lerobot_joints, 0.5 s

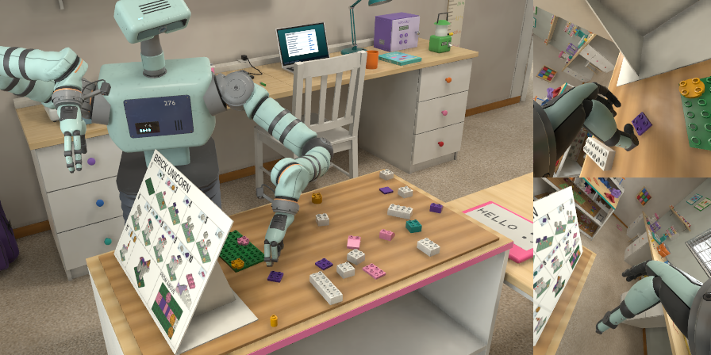R joints 135 74 -96 116 -118 86 -132, 515 -152 332, 3 0 -100, 100 0 3, 81, tips 13 -10 103, 18 89 104, 3 89 105. L joints 45 51 -22 96 79 -80 28, 600 256 60, 2 -1 -100, -89 45 -2, 23, tips 13 -15 91, 13 -64 91, 5 -36 62. Torso joints 173. Base. Camera 1622 111 797, -89 12 -45, 15 99 -4
{"right_j1.pos": 135.2, "right_j2.pos": 73.8, "right_j3.pos": -95.6, "right_j4.pos": 116.5, "right_j5.pos": -118.4, "right_j6.pos": 85.8, "right_j7.pos": -131.8, "right_grip.pos": 100, "right_thumb_x.pos": 12.6, "right_thumb_y.pos": -10.3, "right_thumb_z.pos": 103.3, "right_index_x.pos": 17.8, "right_index_y.pos": 89.0, "right_index_z.pos": 104.3, "right_middle_x.pos": 3.4, "right_middle_y.pos": 89.5, "right_middle_z.pos": 105.3, "left_j1.pos": 45.4, "left_j2.pos": 51.2, "left_j3.pos": -21.8, "left_j4.pos": 95.5, "left_j5.pos": 78.7, "left_j6.pos": -79.8, "left_j7.pos": 28.3, "left_grip.pos": 28, "left_thumb_x.pos": 13.1, "left_thumb_y.pos": -14.9, "left_thumb_z.pos": 90.8, "left_index_x.pos": 13.4, "left_index_y.pos": -64.1, "left_index_z.pos": 91.4, "left_middle_x.pos": 5.1, "left_middle_y.pos": -36.4, "left_middle_z.pos": 62.4, "t1.pos": 172.6, "forward.pos": 0.0, "left.pos": 0.0, "turn_left.pos": 0.0}

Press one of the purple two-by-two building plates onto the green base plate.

{"right_j1.pos": 135.2, "right_j2.pos": 73.8, "right_j3.pos": -95.6, "right_j4.pos": 116.5, "right_j5.pos": -118.4, "right_j6.pos": 85.8, "right_j7.pos": -131.8, "right_grip.pos": 100, "right_thumb_x.pos": 12.6, "right_thumb_y.pos": -10.2, "right_thumb_z.pos": 103.3, "right_index_x.pos": 17.8, "right_index_y.pos": 89.0, "right_index_z.pos": 104.3, "right_middle_x.pos": 3.4, "right_middle_y.pos": 89.5, "right_middle_z.pos": 105.3, "left_j1.pos": 41.6, "left_j2.pos": 47.8, "left_j3.pos": -23.0, "left_j4.pos": 92.9, "left_j5.pos": 72.5, "left_j6.pos": -73.4, "left_j7.pos": 24.8, "left_grip.pos": 29, "left_thumb_x.pos": 13.1, "left_thumb_y.pos": -14.6, "left_thumb_z.pos": 90.8, "left_index_x.pos": 12.8, "left_index_y.pos": -64.3, "left_index_z.pos": 91.5, "left_middle_x.pos": 5.1, "left_middle_y.pos": -36.5, "left_middle_z.pos": 62.4, "t1.pos": 172.6, "forward.pos": 0.1, "left.pos": 0.0, "turn_left.pos": 0.0}
